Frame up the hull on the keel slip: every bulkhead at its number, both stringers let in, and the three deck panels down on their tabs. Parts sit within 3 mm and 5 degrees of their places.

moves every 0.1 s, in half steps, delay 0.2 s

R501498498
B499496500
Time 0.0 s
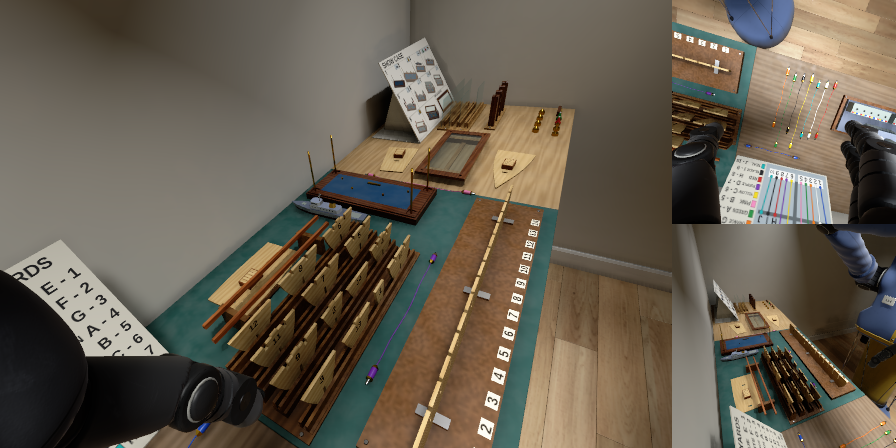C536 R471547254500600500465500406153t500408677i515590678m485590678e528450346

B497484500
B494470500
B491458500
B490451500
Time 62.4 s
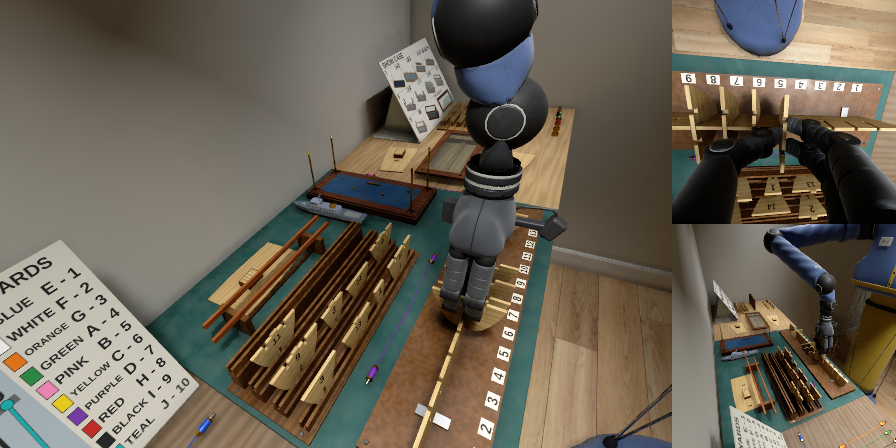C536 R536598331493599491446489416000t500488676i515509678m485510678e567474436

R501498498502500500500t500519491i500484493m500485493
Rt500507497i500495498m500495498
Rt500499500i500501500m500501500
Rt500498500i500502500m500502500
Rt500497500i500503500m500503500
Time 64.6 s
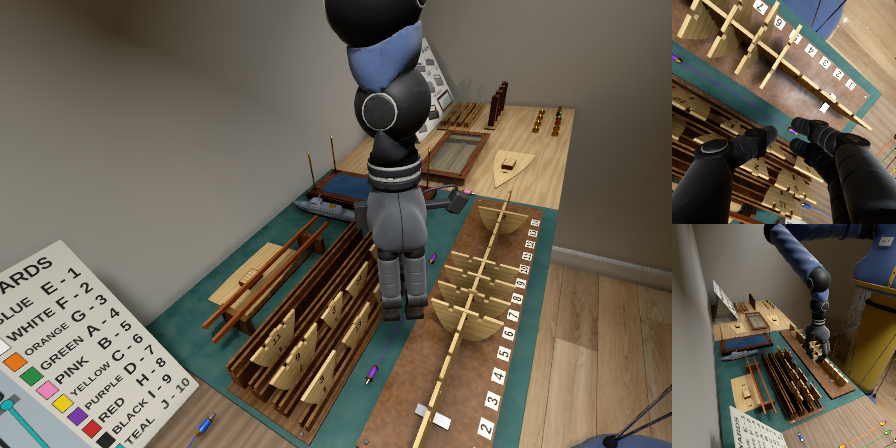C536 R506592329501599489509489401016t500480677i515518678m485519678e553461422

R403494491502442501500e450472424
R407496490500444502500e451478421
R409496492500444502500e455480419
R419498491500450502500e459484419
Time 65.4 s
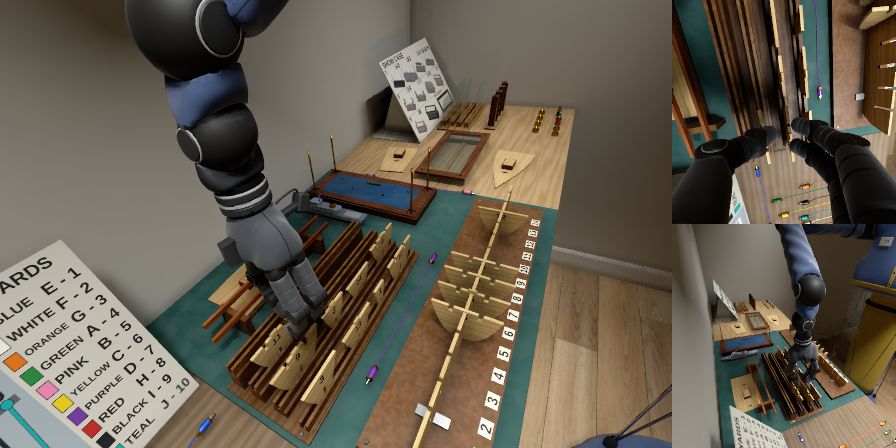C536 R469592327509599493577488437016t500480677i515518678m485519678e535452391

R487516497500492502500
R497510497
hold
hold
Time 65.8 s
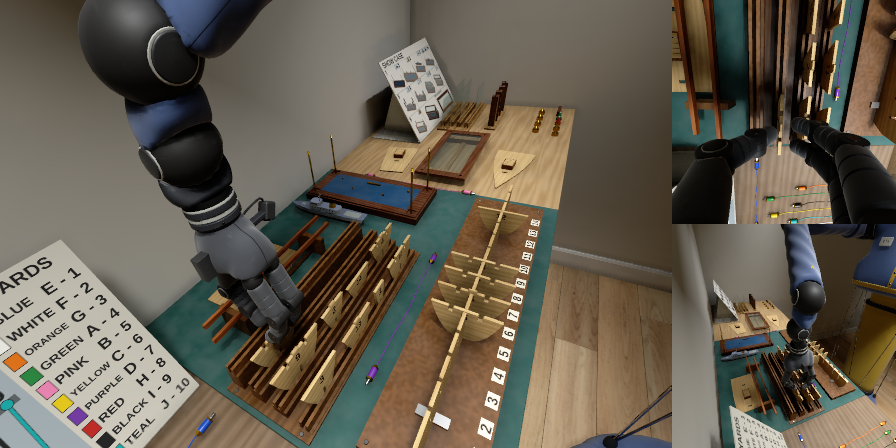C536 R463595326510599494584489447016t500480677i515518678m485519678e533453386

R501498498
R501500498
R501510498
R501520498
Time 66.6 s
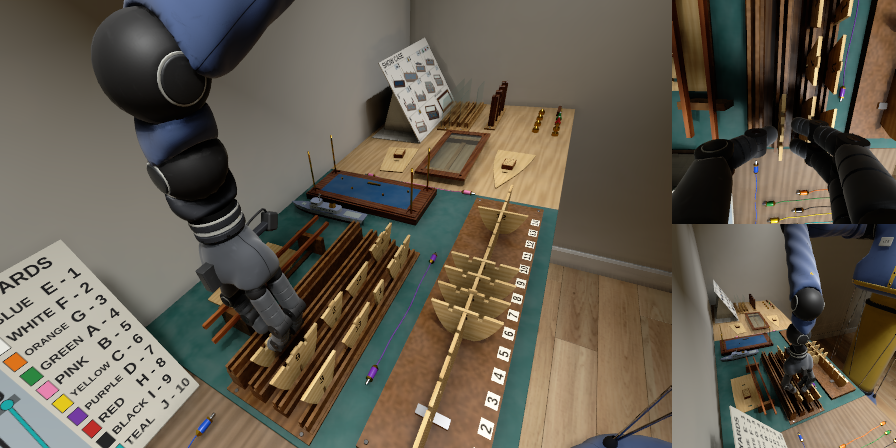C536 R463599326509599494584489447016t500480677i515518678m485519678e533456385

R502506500
R502500500
hold
hold
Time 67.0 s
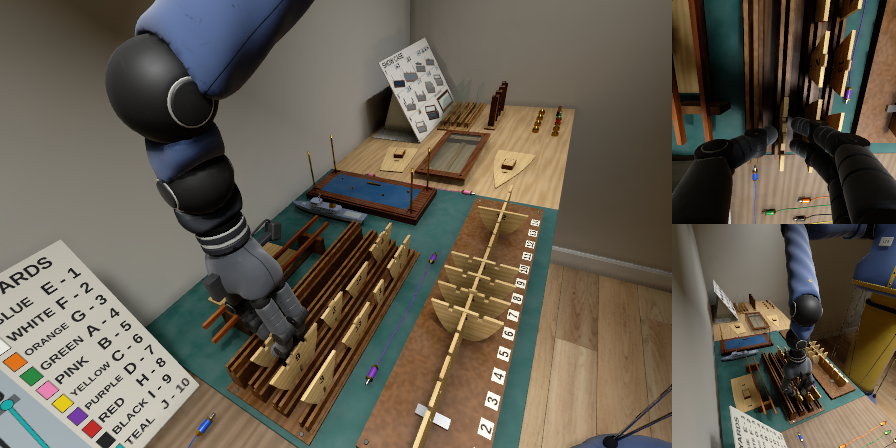C536 R463603326509599494584489447016t500480677i515518678m485519678e533459384

R501498498t500504500i500495500m500496500
Rt500505500m500495500
Rt500505500i500494500m500495500
Rt500505500i500494500m500495500
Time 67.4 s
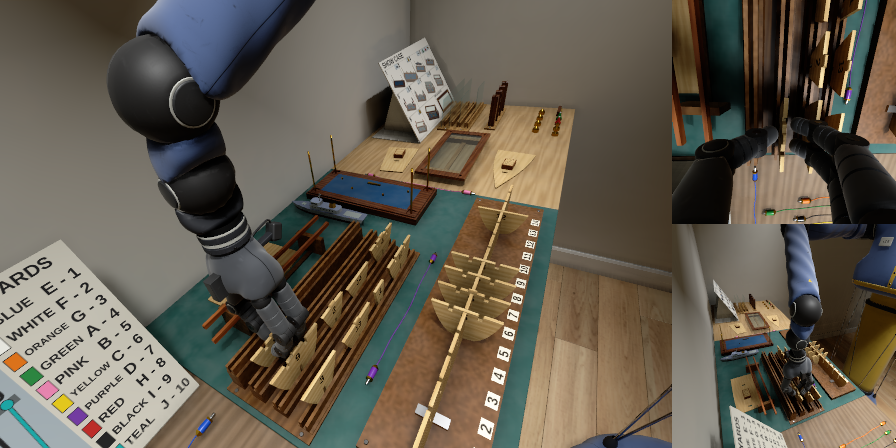C536 R464604327509599494584489447013t500482677i515516678m485517678e533459384

Rt500505500i500494500m500495500
Rt500505500i500494500m500495500
R501494498t500501499i500498499m500499499
R501478498t500510495i500491496m500492497
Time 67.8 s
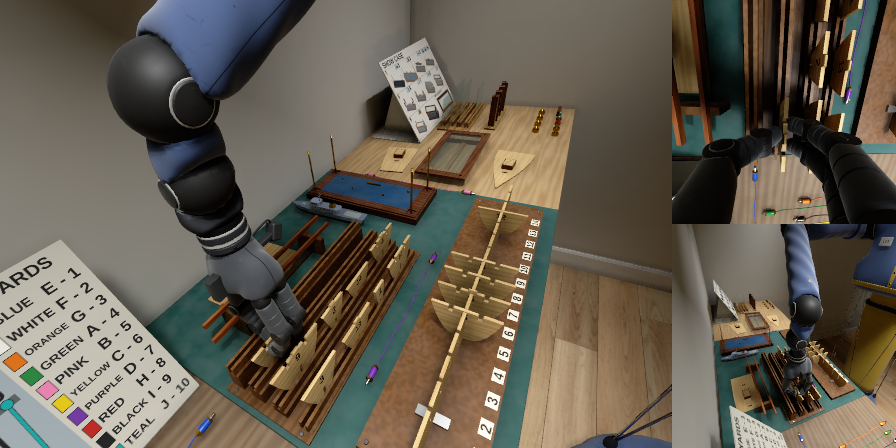C536 R464604327509599494584489447002t500487677i515511679m485512679e533459384

R501456498t500520490i500484492m500485493
R502432500500510502500t500527485i500479489m500480490
R511420501500520500500
R546434519500532500500i500479490
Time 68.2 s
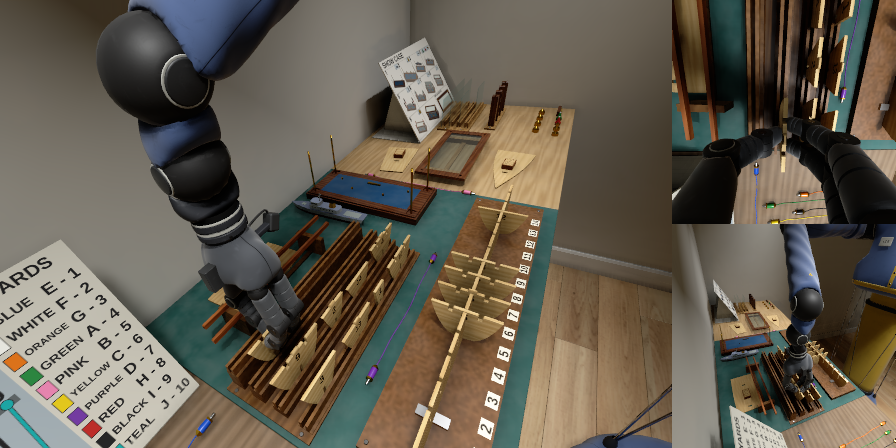C536 R463595327508600494583490444000t500488676i515510678m485510678e534454387

R582456539500540500500t500525487m500480491e542482601
R608478553500546498500e556494616
R615490558500546498500
R620502559500546498500
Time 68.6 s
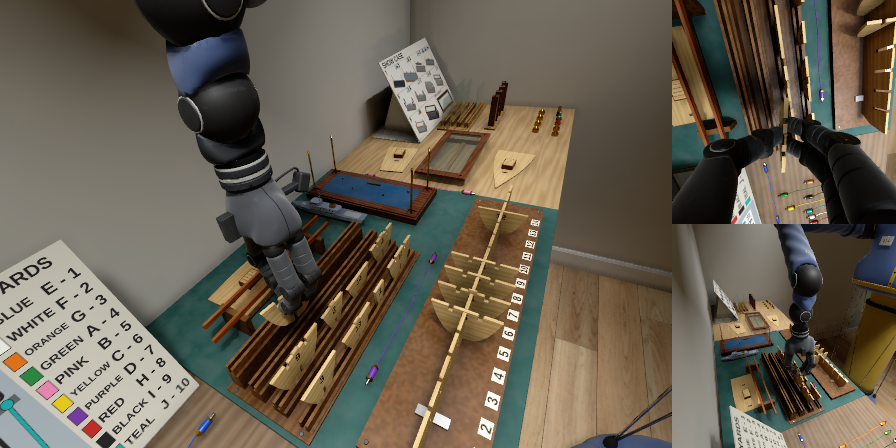C536 R475585333506600493568491427000t500489676i515509678m485510678e540449401

R615498558500546498500
R619502557499548496500
R619500557499548496500e586518598
R617498557500546498500e589508591
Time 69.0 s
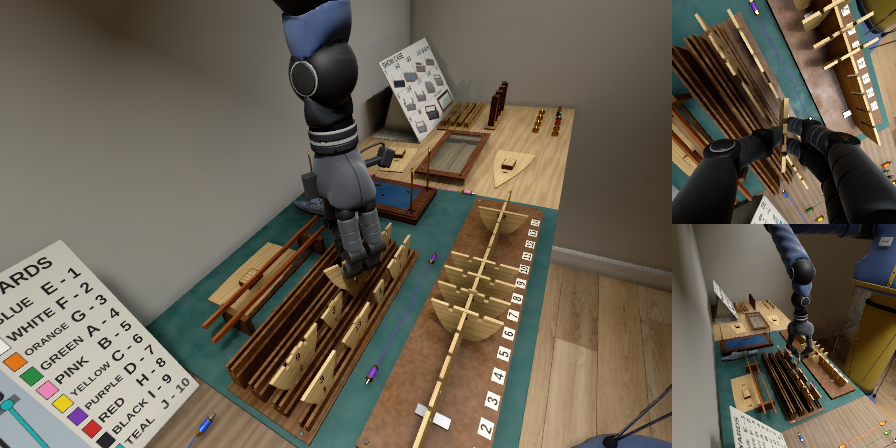C536 R499585346503600491539491408000t500489676i515509678m485510678e555451426

R615498558500546498500
R615498556500546498500
R617502555500546498500
R613500554500544498500e604510571
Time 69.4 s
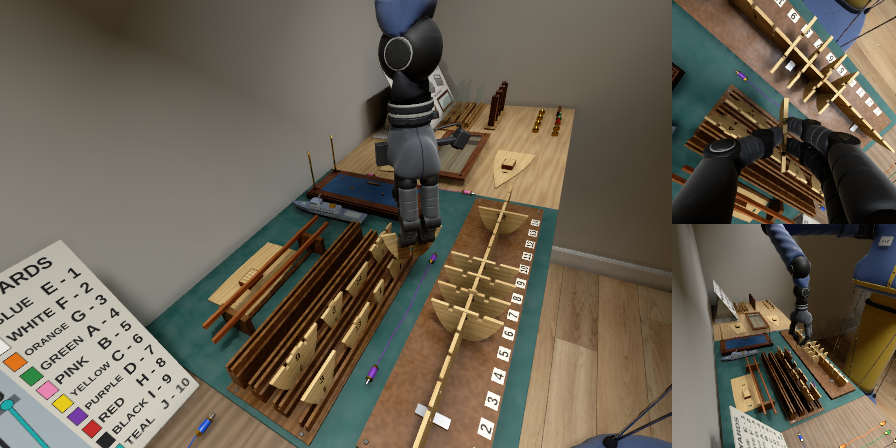C536 R524585359500599490505490401000t500489676i515509678m485510678e574453447

R608498551500542498500e602502563
R598496546500540498500
R589498542502536500500
R577498536502530500500
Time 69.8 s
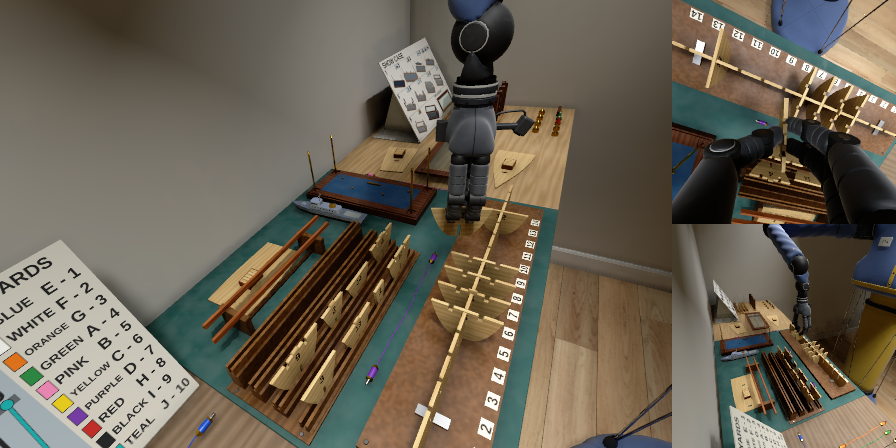C536 R547585370496599490473489404000t500489676i515509678m485510678e596455462

R567498531500526498500
R556502525500522498500
R544506520500518500500e554502517
R530510511502510500500
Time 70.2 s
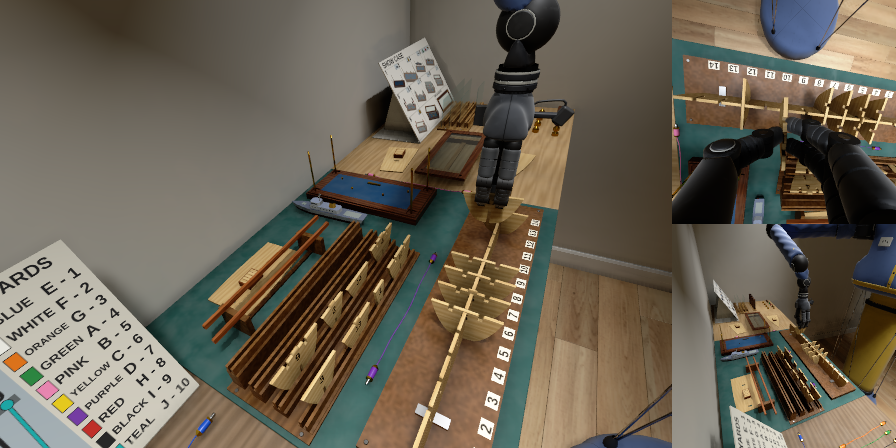C536 R563585379495599491453489413000t500489676i515510678m485511678e614457471

R516514506501504498500
R507510502
R502502500500500500500
hold
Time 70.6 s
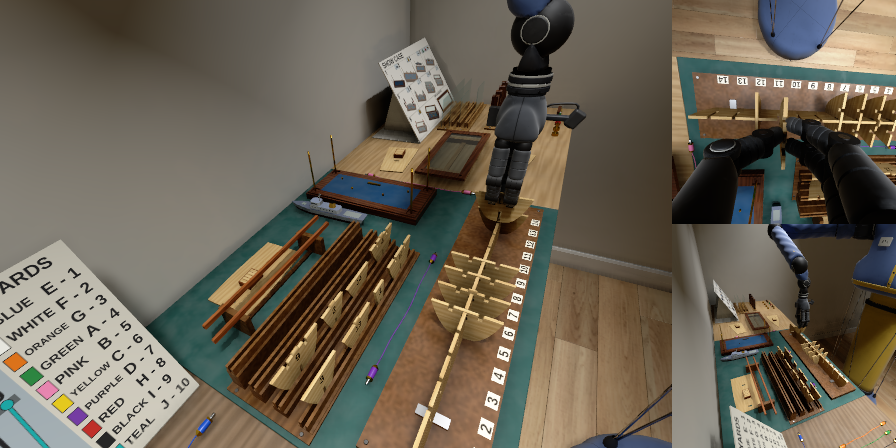C536 R568588382495600492447490416000t500489676i515510678m485511678e621458473

hold
hold
R502498500499502502500
R504502499499504502500
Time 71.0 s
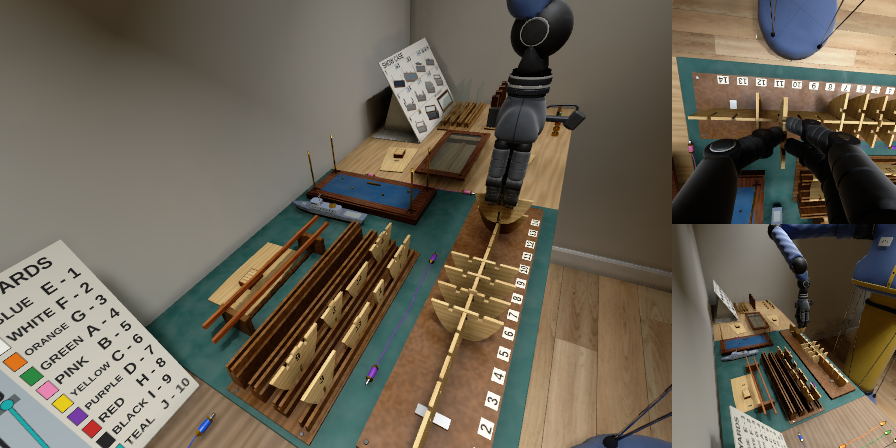C536 R568589382494599492447490416000t500489676i515510678m485511678e622458474

R504510499
R501518498
R501522498
R501520498t500524487i500478489m500479489
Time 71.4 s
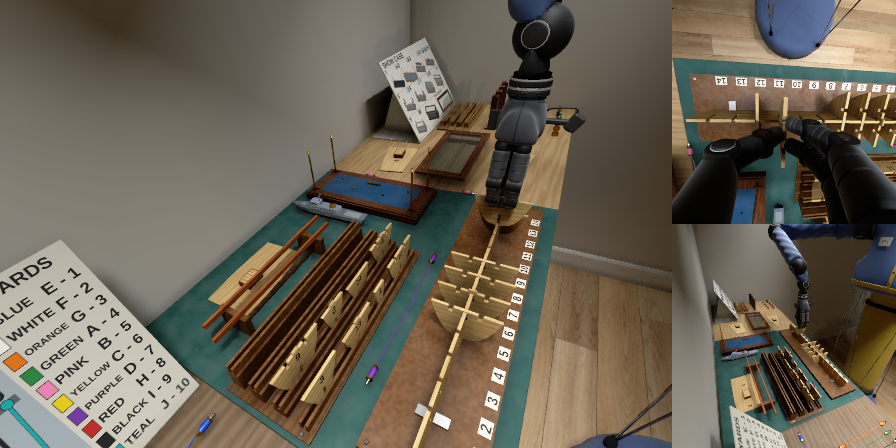C536 R568591382493599491446489417000t500489676i515510678m485511678e623460474

R502512500
hold
R501498498
hold
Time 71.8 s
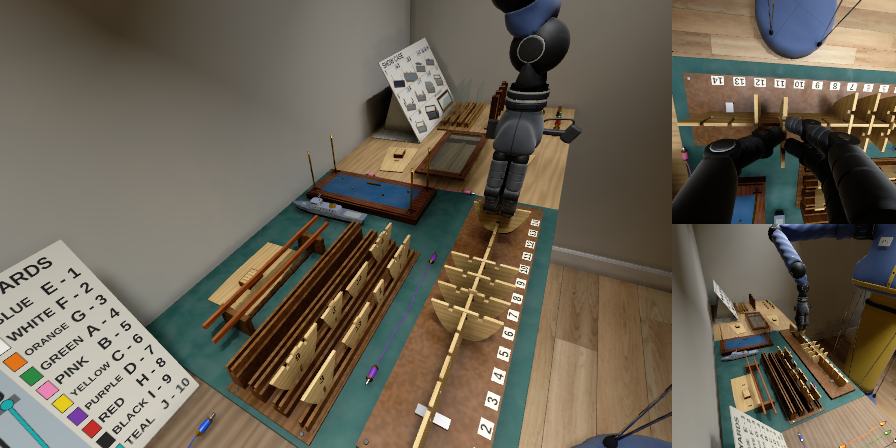C536 R569594382493599491446489417000t500489676i515510678m485510678e623462474

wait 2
R501500498
R501506498
R500510498
R499512496
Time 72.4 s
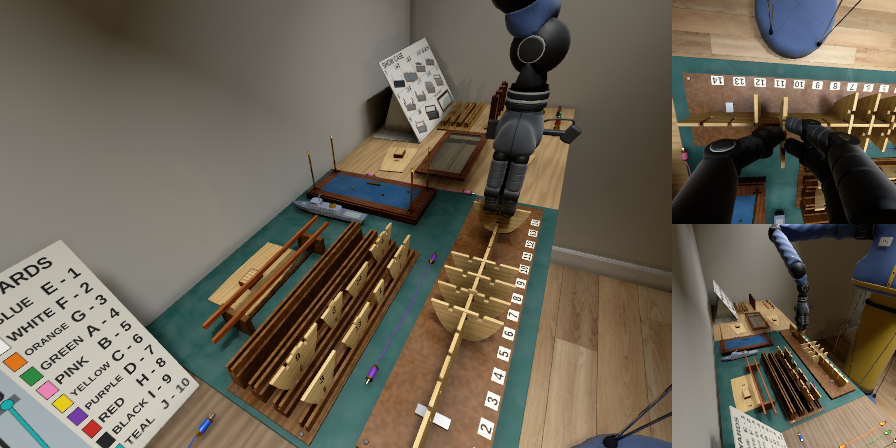C536 R569594382493599491446489417000t500489676i515510678m485510678e623462474

R501514496
hold
hold
hold
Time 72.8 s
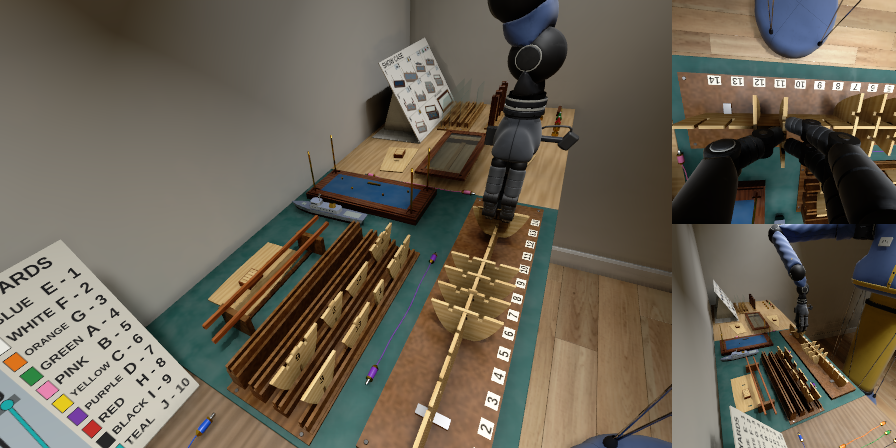C536 R568598382494599491446489417000t500489676i515510678m485510678e623464473

R500498498t500512494i500489495m500489495
Rt500499500i500499500m500499500
R501498498t500499500i500501500m500501500
Rt500498500i500503500m500503500
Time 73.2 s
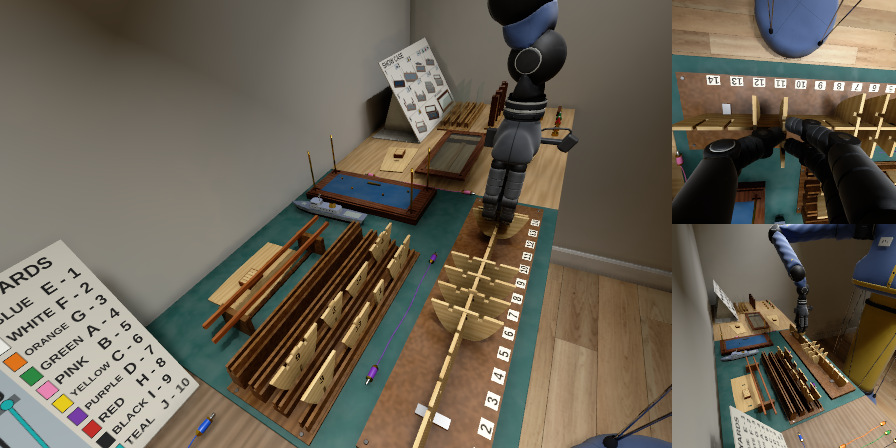C536 R568598382493599491446489417000t500488676i515510678m485511678e623464473

Rt500497500i500504500m500504500
Rt500494500i500508500m500506500
Rt500494500i500506500m500505500
Rt500496500
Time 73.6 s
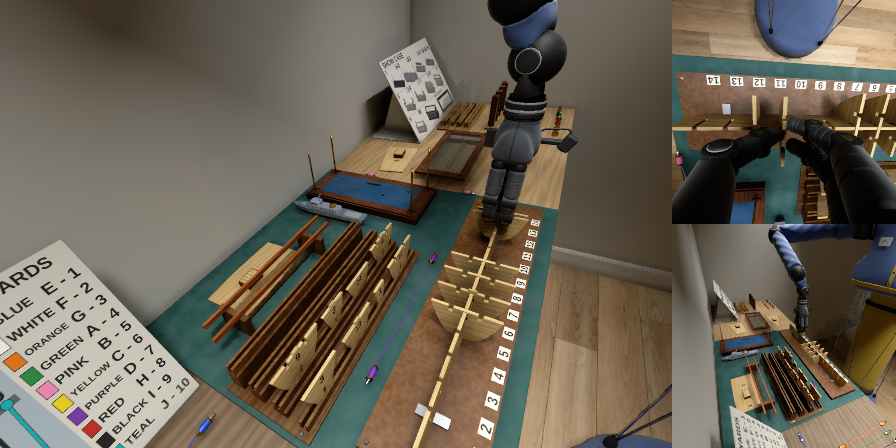C536 R568598382493599491446489417007t500485676i515513679m485514678e623464473

hold
hold
R499486496
R497466495500498500500e503478503
R481460482500488500500e481474497
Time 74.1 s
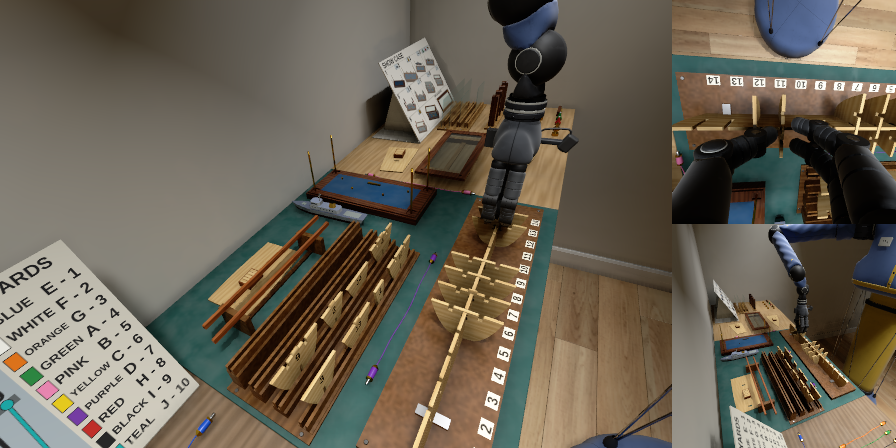C536 R568598382493599491446489417016t500480676i515519679m485518678e623464473

R454470466500476500500e446482483
R426484451502464500500e409494465
R404492439502456500500e389496453
R395498434502452500500e383496445
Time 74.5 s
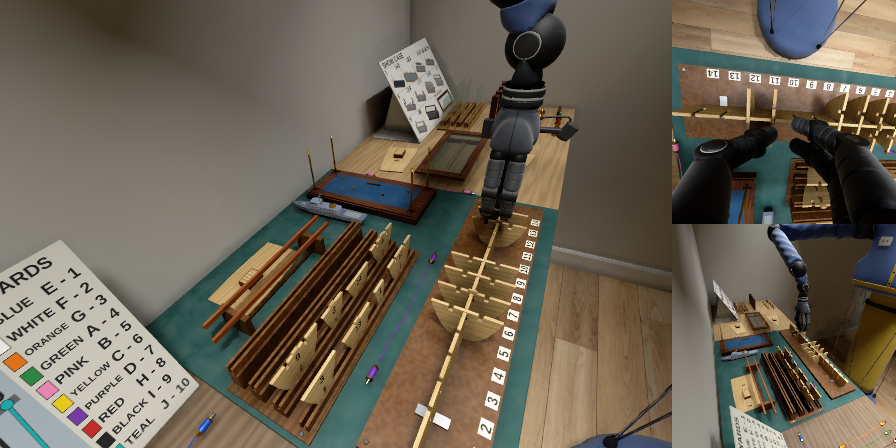C536 R564592379494599490453488412016t500480676i515519679m485518678e617460472

R392498432500450500500e385496434
R391498428500450500500e387496429
R390496424500450502500e390494422
R392496424500450502500e392492414
